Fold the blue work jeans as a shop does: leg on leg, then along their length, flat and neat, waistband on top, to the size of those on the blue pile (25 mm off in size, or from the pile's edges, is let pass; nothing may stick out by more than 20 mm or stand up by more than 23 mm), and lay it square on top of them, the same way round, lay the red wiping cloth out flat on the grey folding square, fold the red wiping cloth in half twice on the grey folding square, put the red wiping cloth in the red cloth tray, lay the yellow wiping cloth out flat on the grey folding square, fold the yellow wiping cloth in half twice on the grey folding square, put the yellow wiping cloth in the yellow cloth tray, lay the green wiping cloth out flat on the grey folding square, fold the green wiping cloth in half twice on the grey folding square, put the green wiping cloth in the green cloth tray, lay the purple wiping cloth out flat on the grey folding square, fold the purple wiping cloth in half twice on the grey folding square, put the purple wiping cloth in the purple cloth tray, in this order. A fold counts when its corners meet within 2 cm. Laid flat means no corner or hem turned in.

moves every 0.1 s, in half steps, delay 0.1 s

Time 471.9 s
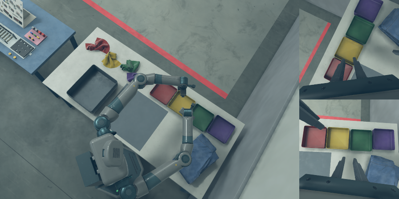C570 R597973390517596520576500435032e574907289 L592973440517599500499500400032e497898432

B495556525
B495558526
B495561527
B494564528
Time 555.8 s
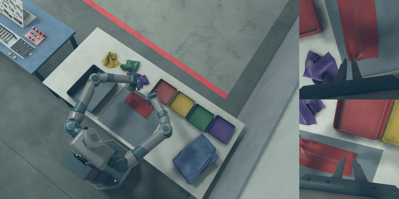C570 R526999427500600501586500449030e550944347 L482999468500600501433501426016e401945453

L493490493
hold
hold
hold
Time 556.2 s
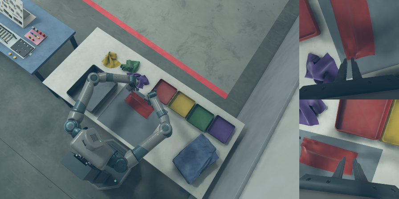C570 R525999427500600500586500449030e550943347 L481999467500600500429501430016e399944454

hold
L497500494500492500505
L497502489500484500510
L493506480500472500500
L492510473500462500505
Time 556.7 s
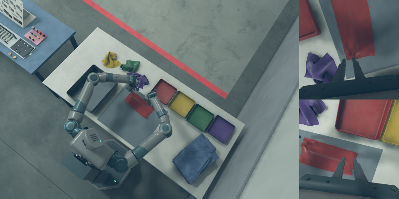C570 R525999427500600500586500449030e550943347 L481999467500600500431501428026e399944454

L489516468500452500500
L489518465500450500504
L490520469500454500500
L492520473500462500500e504508498
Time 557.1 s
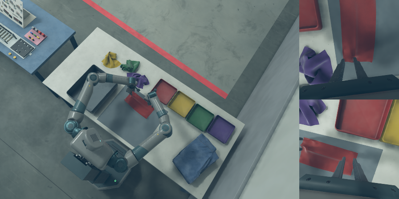C570 R525999427500600500586500449030e550943347 L479999462500600501449501414035e398945454

L494520483500474500500
L495520487
L495522493
L497522497500498500504
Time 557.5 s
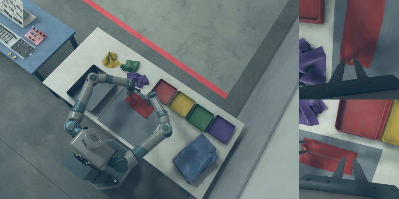C570 R525999427500600500586500449030e550942347 L478999459500600501464501407035e398945454

L499520499
L499518499
L500514497500500500497
L499510499
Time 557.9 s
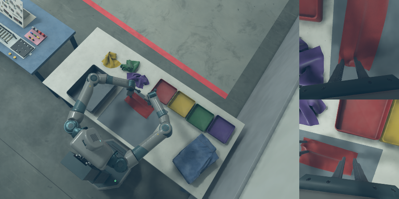C570 R525999427500600500586500449030e550942347 L478999459500600501465501406039e398948454

L500506500500500500504
L500502503500500500507
L500502503
L502502504500500500503
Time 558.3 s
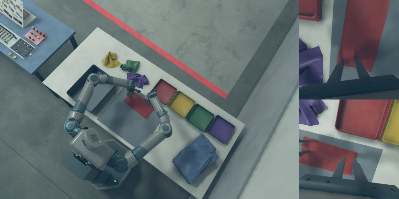C570 R525999427500600500586500449030e550942347 L478999459500600501465501406043e398949454

hold
L500500503
L499496501
L499490501
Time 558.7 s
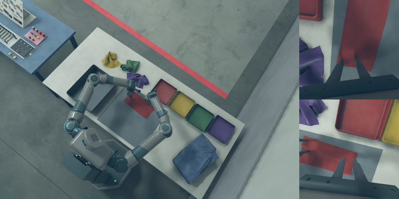C570 R525999427500600500586500449030e550942347 L479999460500600501465501406046e399949454

L497482500
L496472499
L487462499500494500500
L475452504500488500500
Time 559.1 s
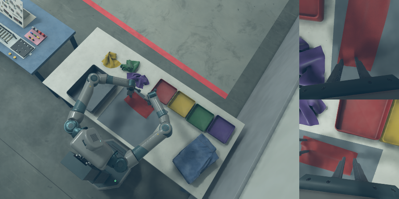C570 R525999427500600500586500449030e550942347 L479999460500600500465500406046e398948454

L458444510500480500500e462464509
L445438515500474500500
L438436517500470500500
L434438519500470500500
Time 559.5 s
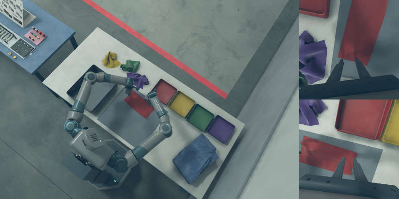C570 R525999427500600500586500449030e550943347 L474999462500600501473501404046e392942455

L443448515499474501500
L455462511499480501500
L472476507
hold
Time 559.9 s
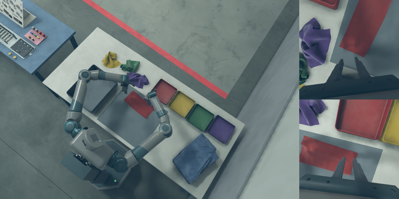C570 R525999427500600500586500449030e550943347 L465999465500600501487501401046e383937457

hold
L497498497500498500500
hold
hold
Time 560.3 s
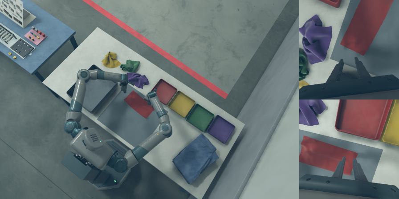C570 R525999427500600500586500449030e550943347 L463999465500600500490500400046e381937457

hold
R486502501500502500504
R471508506500504500503
R443518513500508500500
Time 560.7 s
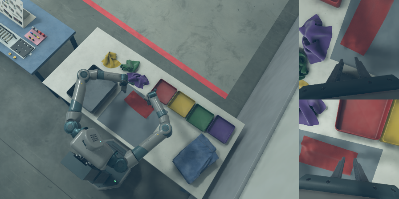C570 R525999427500600500586500449034e550943347 L463999465500600500491500400046e381937457

R419526521500512500500
R401534526500516500500e450522557
R394538527500518500500
R399540524500518500505
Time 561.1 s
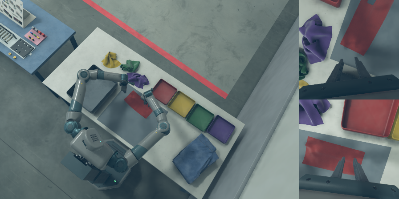C570 R515999430500600500583500444033e545945353 L463999465500600500491500400046e381937457

R412540522500516500503
R437536516
R459532509
R480528504
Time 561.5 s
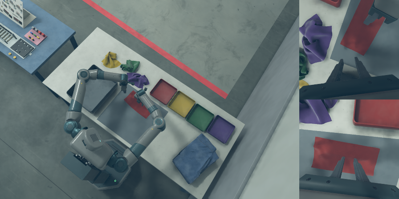C570 R500999434501600499578499437036e537949361 L463999465500600500491500400046e381936457

R493526499501502501500
R499524499
R500522497
R500516497
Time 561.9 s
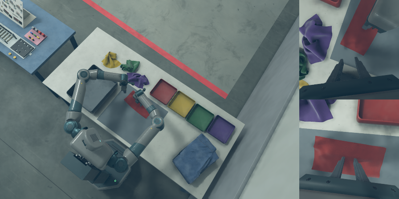C570 R498999435500600500577500436036e535952362 L463999465500600500491500400046e381936457

R500512497
hold
hold
hold
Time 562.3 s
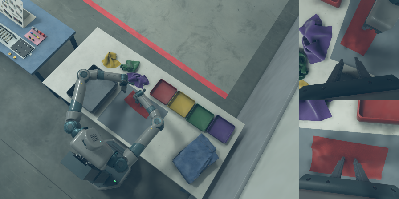C570 R498999435500600500577500436036e535954362 L463999465500600500491500400046e381936457

R500500497500500500490
R500500497500500500490
R500500497500500500497
hold
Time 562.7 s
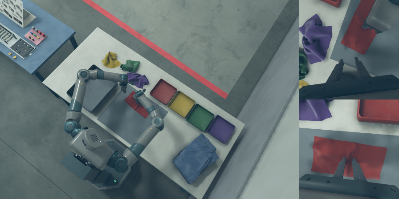C570 R498999435500600500577500436026e535954362 L463999465500600500491500400046e381936457

hold
hold
R500500497500500500490
hold
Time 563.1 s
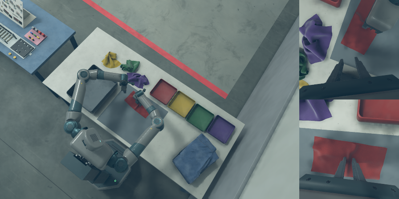C570 R498999435500600500577500436013e535954362 L463999465500600500491500400046e381936457

R500500497500500500497
hold
R500500497500500500495
R500500497500500500495
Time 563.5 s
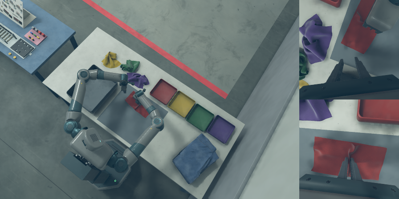C570 R498999435500600500577500436002e535954362 L463999465500600500491500400046e381936457

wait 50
R500500497501500499515
hold
hold
hold
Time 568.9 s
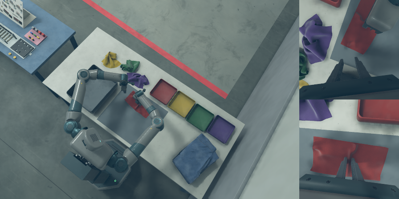C570 R498999435501600500577500436017e535954362 L463999465500600500491500400046e381936457

R500500497500500500519
hold
hold
hold
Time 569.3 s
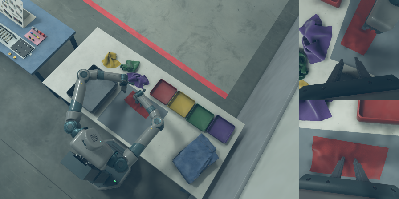C570 R498999435501600500577500436036e535954362 L463999465500600500491500400046e381936457

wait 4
R500500497500500500503
R500498497
R500494497500500500503
R500490497e497492503
R500486497500500500509
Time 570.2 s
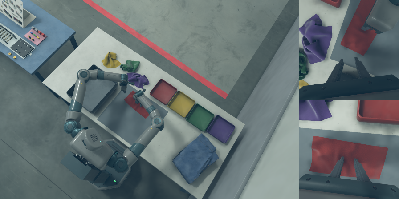C570 R498999435501600500577500436040e535954362 L463999465500600500491500400046e381936457

R498482496 L500496497
R497482494500500500509
R495486493
R495490493
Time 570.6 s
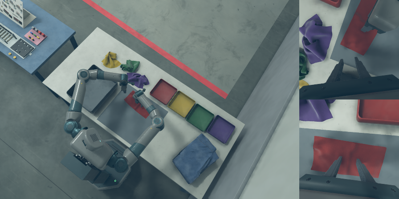C570 R498999435501600500577500436058e535952362 L463999465500600500491500400046e381937457

hold
hold
R500496497
hold
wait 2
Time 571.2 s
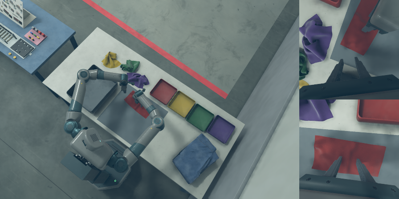C570 R497999434501600500577500436058e536951362 L463999465500600500491500400046e381937457

hold
R503498497
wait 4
R496506499
R493512499
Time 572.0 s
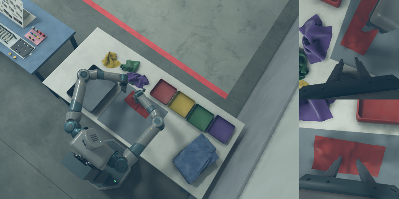C570 R498999434501600500577500436058e536951362 L463999465500600500491500400046e381937457

R493518499
R494518497
R497516497
R499514499
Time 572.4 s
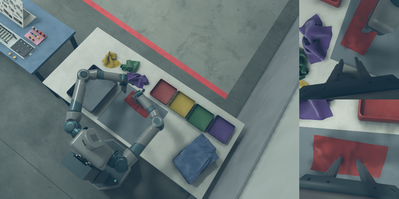C570 R497999434501600500577500436058e535953362 L463999465500600500491500400046e381937457

hold
R500510497
R501510499500500500490
R501510499500500500490
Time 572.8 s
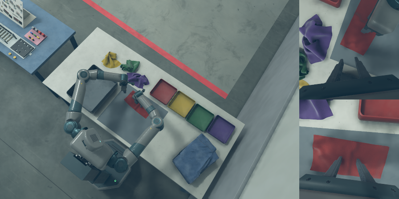C570 R496999434500600500577500436058e535954362 L463999465500600500491500400046e381937457

R500510497500500500490
R501510496500500500490
R501510496500500500490
R501510496500500500490
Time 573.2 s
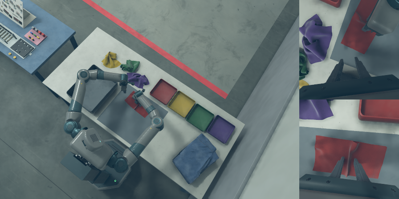C570 R496999435500600501577500436037e535954363 L463999465500600500491500400046e381937457

hold
hold
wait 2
R501510496500500500490
R501510496500500500490
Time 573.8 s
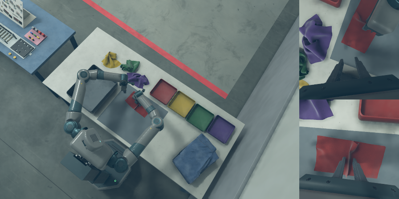C570 R496999435500600501577500436019e535954363 L463999465500600500491500400046e381937457

R501510496500500500490
R501510496500500500490
R501510496500500500495
hold
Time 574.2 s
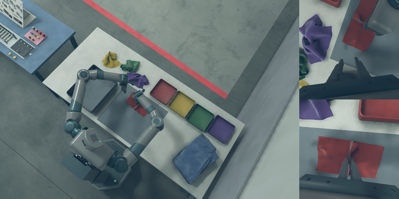C570 R496999435500600501577500436003e535954362 L463999465500600500491500400046e381937457

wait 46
R501506496
R501500496
R500492494
R500484494
R500474497
R500464497
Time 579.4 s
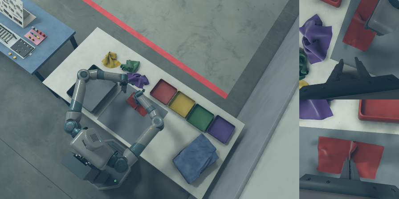C570 R496999434500600500577500436003e535953362 L463999465500600500491500400046e381937457

R499456499
R499450499e499470501
R501444499
R503438497
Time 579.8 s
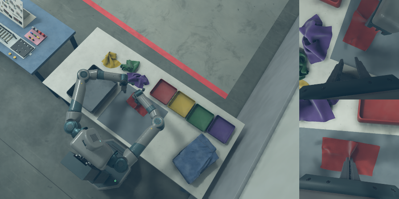C570 R496999434500600501577500436003e536950362 L463999465500600500491500400046e381936457

R501440496
R498440496
R498440496
R500438494
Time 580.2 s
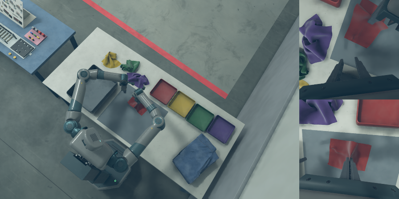C570 R496999434500600501577500436003e537944361 L463999465500600500491500400046e381936457

R498438496
R498440496e496466502
R499442499
R500448500
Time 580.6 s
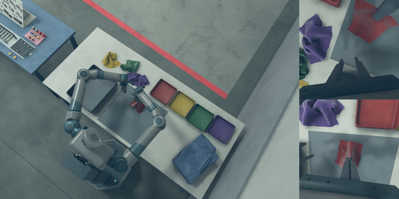C570 R496999434500600501577500436003e537939361 L463999465500600500491500400046e381936457

R501456499
R503468497
R503480497
hold
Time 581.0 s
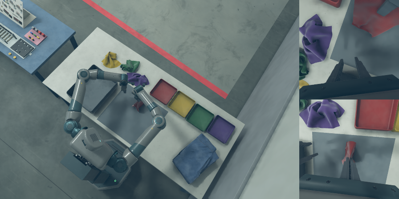C570 R496999434500600501577500436003e537934360 L463999465500600500491500400046e381936457

R500494497
hold
hold
hold
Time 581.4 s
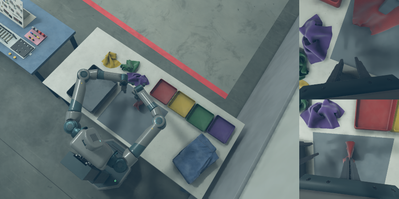C570 R496999434500600501577500436003e537934360 L463999465500600500491500400046e381936457

hold
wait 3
R503494494
R507490490
R512486487
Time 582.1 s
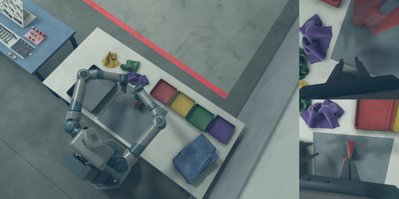C570 R496999434500600500577500436003e537934360 L463999465500600500491500400046e381936457

R516484482
R523490478
R530496473502500504500
R537506469503500506500
